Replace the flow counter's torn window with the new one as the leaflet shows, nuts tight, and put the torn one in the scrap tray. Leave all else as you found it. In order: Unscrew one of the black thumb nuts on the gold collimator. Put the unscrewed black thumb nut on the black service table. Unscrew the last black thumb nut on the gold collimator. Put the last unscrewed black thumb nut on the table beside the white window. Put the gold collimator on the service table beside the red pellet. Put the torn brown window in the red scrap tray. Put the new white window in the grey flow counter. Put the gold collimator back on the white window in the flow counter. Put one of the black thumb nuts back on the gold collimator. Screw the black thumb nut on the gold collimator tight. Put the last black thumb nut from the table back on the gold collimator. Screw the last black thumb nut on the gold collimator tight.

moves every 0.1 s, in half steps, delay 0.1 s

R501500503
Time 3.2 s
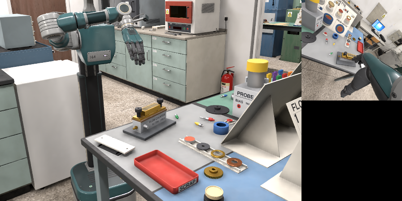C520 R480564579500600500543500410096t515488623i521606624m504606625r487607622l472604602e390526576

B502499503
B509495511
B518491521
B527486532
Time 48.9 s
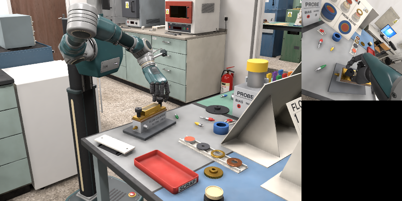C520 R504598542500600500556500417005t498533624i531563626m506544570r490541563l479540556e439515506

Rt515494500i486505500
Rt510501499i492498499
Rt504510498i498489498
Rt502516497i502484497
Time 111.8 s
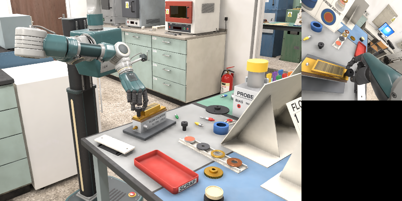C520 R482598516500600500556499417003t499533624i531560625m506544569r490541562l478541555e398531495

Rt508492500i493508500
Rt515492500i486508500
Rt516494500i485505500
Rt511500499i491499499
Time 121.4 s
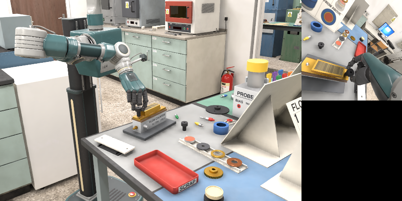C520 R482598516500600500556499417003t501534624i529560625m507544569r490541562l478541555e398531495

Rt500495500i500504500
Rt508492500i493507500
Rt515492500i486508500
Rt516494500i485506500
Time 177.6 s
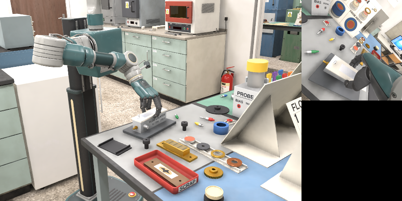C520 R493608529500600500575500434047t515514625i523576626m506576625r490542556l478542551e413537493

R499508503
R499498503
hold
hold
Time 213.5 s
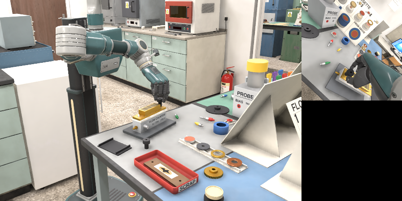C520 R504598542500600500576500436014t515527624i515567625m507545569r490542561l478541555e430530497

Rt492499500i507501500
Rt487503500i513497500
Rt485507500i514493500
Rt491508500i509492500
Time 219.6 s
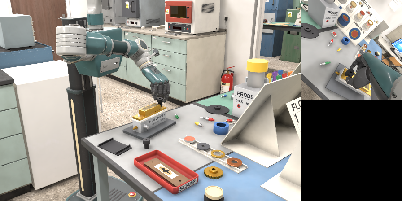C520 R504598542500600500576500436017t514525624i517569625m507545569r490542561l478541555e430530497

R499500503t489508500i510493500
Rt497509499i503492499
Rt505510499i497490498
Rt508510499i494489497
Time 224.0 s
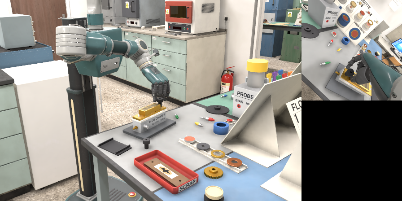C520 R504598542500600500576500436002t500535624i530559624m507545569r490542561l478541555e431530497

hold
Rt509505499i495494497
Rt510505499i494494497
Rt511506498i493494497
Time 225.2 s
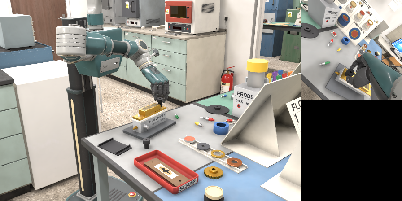C520 R504598542500600500576500436014t515527624i515567625m507545569r490542561l478541555e430530497

Rt489501500i511498500
Rt485505500i514494500
Rt487507500i512493500
Rt495508500i504492499
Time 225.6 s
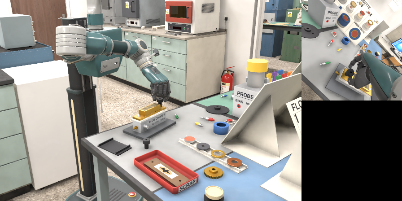C520 R504598542500600500576500436014t505526624i526567625m507545569r490542561l478541555e431530497

Rt503510499i497491498
Rt508511499i494489497
Rt509507499i495492498
Ri496493498
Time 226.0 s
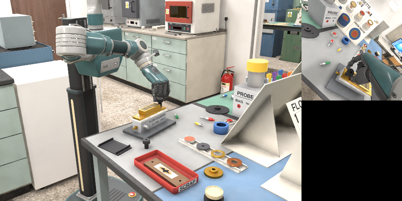C520 R504598542500600500576500436002t501535624i529559625m507545569r490542561l478541555e431530497

hold
Rt508506499i495493497
Rt509506499
Rt509506499i495494497
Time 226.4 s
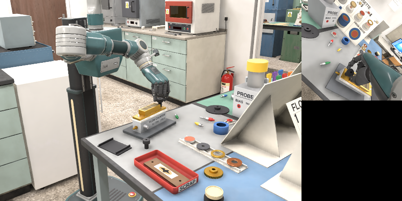C520 R504598542500600500576500436004t503533624i527560625m507545569r490542561l478541555e430530497

Rt509507499
Rt509507498i496493497
hold
Rt502499500i499500500
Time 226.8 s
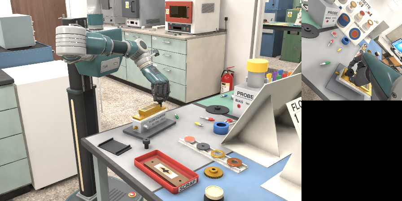C520 R504598542500600500577500436007t506531624i524563625m507545569r490542561l478541555e430530497

Rt500497500i501502500
Rt499496500i502504500
Rt497498500i502502500
Rt495500500i504499500
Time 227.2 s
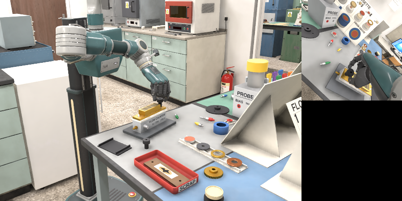C520 R504598542500600500576500436013t506527624i525566625m507545569r490542561l478541555e430530497

Rt494503500i506496500
Rt494505500i505495500
Rt497506500i502495499
Rt503508500i498494499
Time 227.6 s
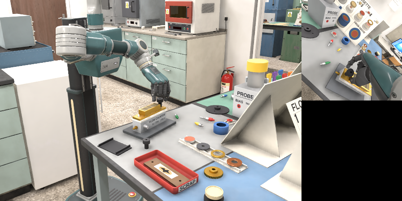C520 R504598542500600500576500436008t499530624i531562625m507545569r490542561l478541555e430530497

Rt508510499i495491498
Rt509509499i494491498
Rt508505500i495493498
Rt508505500
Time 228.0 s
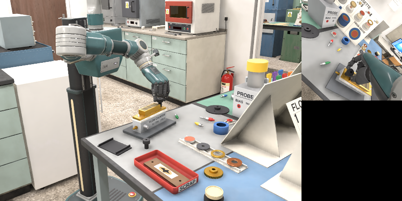C520 R504598542500600500576500436001t501535624i529559625m507545569r490542561l478541555e430530497

hold
R499500503
Rt508506499i497493497
hold
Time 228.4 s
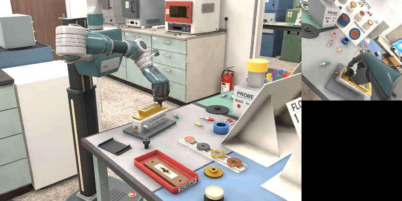C520 R504598542500600500576500436003t502534624i528559625m507545569r490542561l478541555e430530497

hold
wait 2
Rt504506499i498494498
Rt500501500i501500500
Rt497497500i503503500
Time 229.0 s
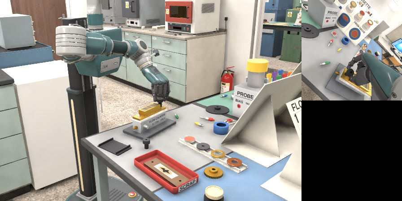C520 R504598542500600500576500436004t503533624i528560625m507545569r490542561l478541555e430530497

Rt498496500i501504500
Rt504494500i496506500
Rt510493500i490507500
Rt513494500i487505500
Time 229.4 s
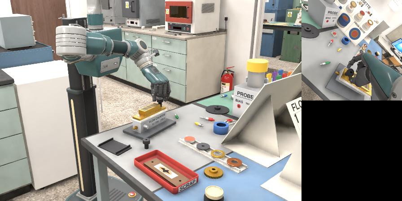C520 R504598542500600500576500436011t503529624i527565625m507545569r490542561l478541555e431530497

Rt499501500i501499500
Rt501500500i499500500m500499503r500499501l500500501
Rt504499500i497501500m499499505r500500502l500498503
Ri493502500l500499502
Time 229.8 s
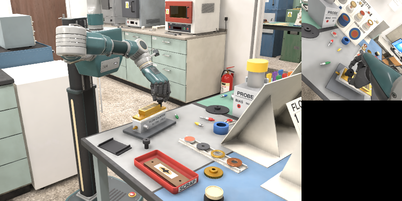C520 R504598542500600500576500436014t509526624i521568625m507544571r490541562l478541556e431530497

Rt504506500i495500500r500499504l501498503
Rt502505500i498498500m500500501
Rt501505500i499497500
Rt501500500i500496500
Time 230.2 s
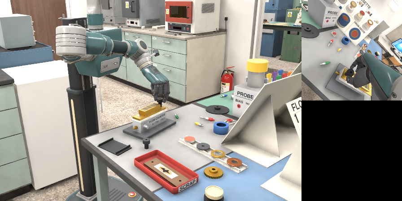C520 R504598542500600500576500436013t515528625i515568625m506543574r490541566l479539559e431530497

Ri500496500
Rt500503499i500499500
Rt501508498i501496499m500500498r500500498l500501499
Rt501511497i501494498m500500497r500500497l501500497
Ri501493498m500500497
Rt501509498m500500497r500500497l501500497
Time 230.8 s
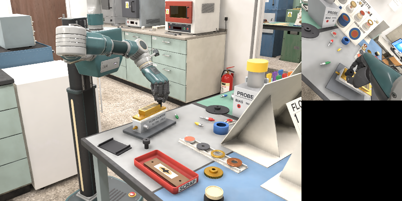C520 R504598542500600500576500436011t515529624i516566625m506543573r490540565l479539558e431530497

Rm500500497r500500497l500500497
Rm500500497
Rm500500497r499500497l500500498
Rm500500497l500501498
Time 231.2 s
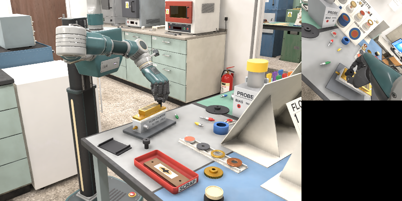C520 R504598542500600500576500436011t515529624i516566625m506543569r491540561l479539555e431530497

Rm500500497r500501497l500501498
hold
Rm500501497r500501498l500501498
hold
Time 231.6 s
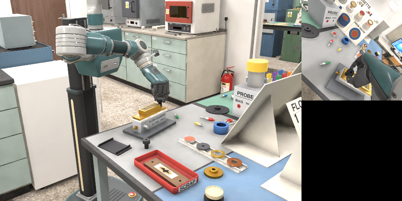C520 R504598542500600500576500436011t515529624i516566625m506544565r490541558l479540552e431530497

hold
Rm500501499r500501499l500501499
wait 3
Rt501505499i501495499m500500501r500500501l500500501
Rt500496500i500504500m500500502r500499502l500499502
Rt498495500i501505500m500499503r500499503
Rt493497500i506503500l501499502
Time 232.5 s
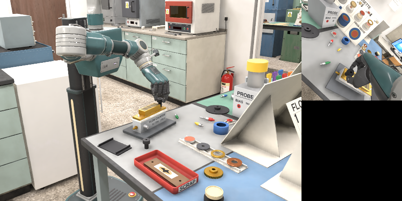C520 R504598542500600500576500436013t515528624i516567625m506545563r490542557l478541551e431530497

Rt487502500i512498500m500500502r500500502
Rt485507500i514493500m500500502r500500502l501500502
Rt489509500i510492500m500500502
Rt497509500i503492500
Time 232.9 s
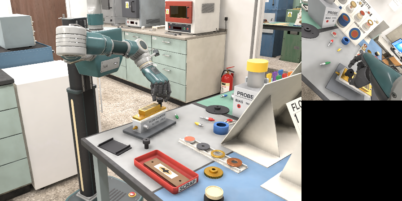C520 R504598542500600500576500436014t502527624i528567625m506545566r490541560l479540554e431530497

Rt505510499i497491498m500500501r500500501
Rt509511499i494490497m500500501
Rt509506500i495494498l500500501
Rt509505500m500500501r500500501
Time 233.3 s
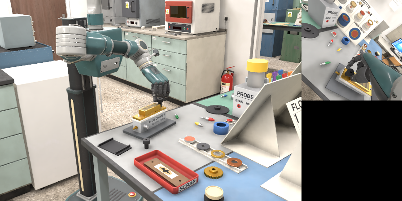C520 R504598542500600500576500436001t500536624i530559624m506544568r491541561l479541555e431530497

Rt509505499i495495498
Rt510505499i494495498
Rt511505498i493495497
Rt513506497i493495497
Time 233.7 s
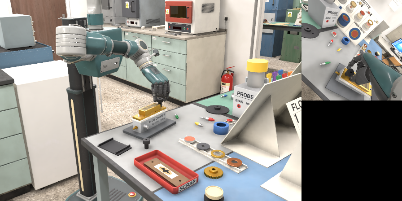C520 R504598542500600500576500436004t502533624i526561625m506544569r491541562l478540556e431530497

Rt513508497i494494497
Rt512509498i495492498
Rt509510497i497492498
Rt504499500i497501500
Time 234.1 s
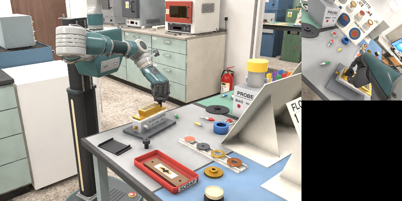C520 R504598542500600500576500436011t512529624i518565625m506544569r491541562l478540556e430530497

Rt502496500i498504500
Rt501496500i498505500
Rt497497500i503503500
Rt489501500i510500500
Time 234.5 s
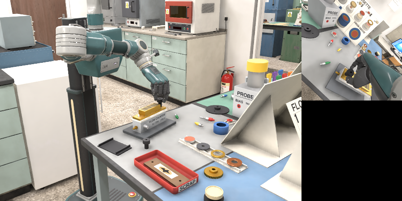C520 R504598542500600500577500436016t516526625i515569625m506544569r491541562l478540556e431530497

Rt484505500i515495500
Rt485508500i514492500
Rt493509499i507492499m500500501
Rt502510499i499491499
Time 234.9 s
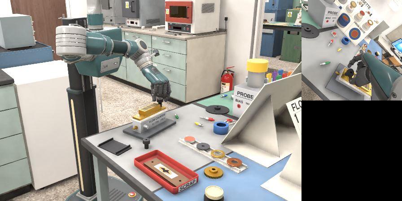C520 R504598542500600500576500436011t500529625i530566625m506544569r491541562l478540556e431530497

Rt508511499i495490498
Rt510507500i495492498
Ri496494498
Rt509505499i495495498
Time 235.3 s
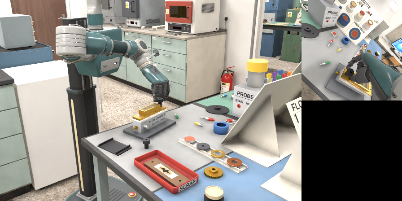C520 R504598542500600500576500436001t501535624i530559625m506544570r491541562l478540556e431530497

Rt509505499i494495498
Rt511505498i493495497
Rt512506498i493495497
Rt512507497i493494497
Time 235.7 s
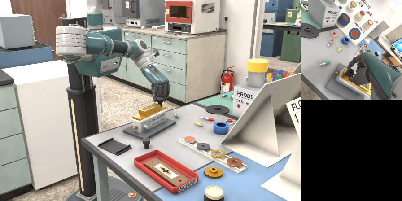C520 R504598542500600500576500436006t504532624i525562625m506544570r491541562l478540556e431530497

Rt512509498i494493498
Rt510510497i496492498
Rt505500500i496501500
Rt503498500i498503500
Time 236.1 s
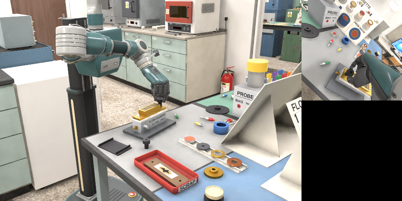C520 R504598542500600500576500436011t513529625i517566625m506544570r491541562l478540556e430530497

Rt502496500i499505500
Rt499497500i501504500
Rt492499500i507501500
Rt485503500i513497500
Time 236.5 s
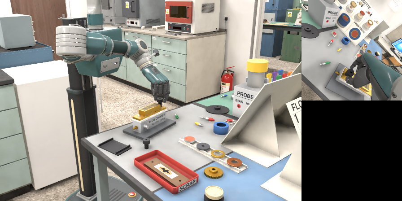C520 R504598542500600500576500436017t516526625i515570625m506545570r491541562l478540556e431530497

Rt484507500i516493500
R499500503t490509499i511492499
Rt498510499i502491499
Rt506510499i495490498
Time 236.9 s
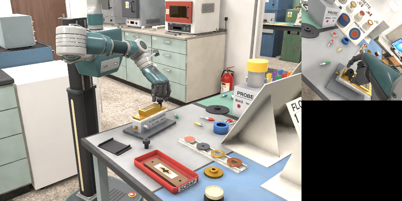C520 R504598542500600500576500436009t499531625i532564625m506544570r491541562l478540556e431530497

Rt508510499i493490498
Rt509506500i495494499
Rt509505500
Rt510505499i495495498
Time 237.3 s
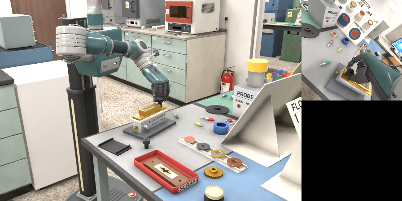C520 R504598542500600500576500436001t500535624i529559625m506544570r491541562l478540556e431530497

Rt511505498i494495497
Rt512506498i493495497
Rt512507498i493494497
Rt512509497i494493497
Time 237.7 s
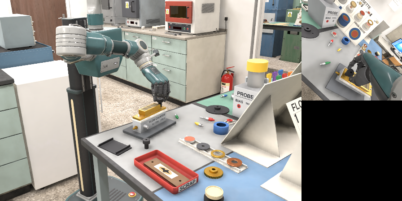C520 R504598542500600500576500436008t505531624i524563625m506544570r491541562l478540556e431530497

Rt511510497i495492497
hold
Rt504499500i498502500
Rt502496499i499505500
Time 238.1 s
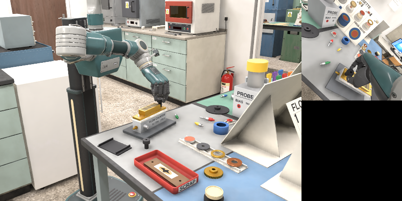C520 R504598542500600500576500436011t515529624i516565625m506544570r491541562l478540556e431531497

Rt500496500i499505500
Rt495497500i505503500
Rt487501500i511499500
Rt484506500i516494500
